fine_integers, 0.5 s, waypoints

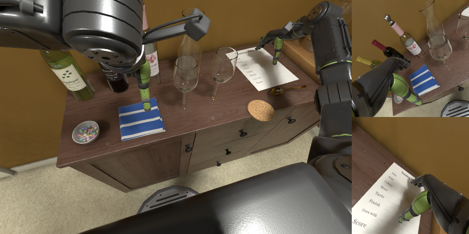R 568 -582 61, 1 0 -100, 100 6 1, 96, tips 15 -13 123, 21 104 125, 4 107 125, -13 107 121, -28 103 103. L 361 -17 210, 0 0 -100, -100 0 0, 96, tips 15 12 123, 21 -106 124, 4 -106 125, -13 -107 122, -28 -104 102. Camera 90 -22 473, 53 -15 -83, -28 -96 0
56793,-58180,6084,21525,22863,106,9600,1470,-1257,12284,2104,10375,12489,394,10660,12502,-1251,10653,12134,-2806,10292,10306,36077,-1693,21010,22229,-22196,-24,9600,1503,1196,12309,2112,-10564,12424,399,-10618,12530,-1257,-10691,12154,-2816,-10435,10223

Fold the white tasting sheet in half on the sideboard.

56696,-57879,3514,21442,22783,87,9600,1477,-1273,12310,2105,10573,12487,400,10593,12575,-1247,10690,12119,-2842,10472,10192,36095,-1695,20993,22225,-22194,-5,9600,1503,1196,12309,2112,-10564,12424,399,-10618,12530,-1257,-10691,12154,-2817,-10435,10223
